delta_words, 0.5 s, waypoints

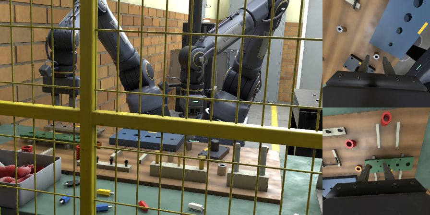R -269 272 1141, 0 100 0, -97 0 25, 38. L 96 312 1173, 0 100 0, -15 0 99, 38. Base. Camera 376, 1 20 98, 100 -4 0

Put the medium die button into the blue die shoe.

R right 0 L right 1 down 6 cw 1 B500500500
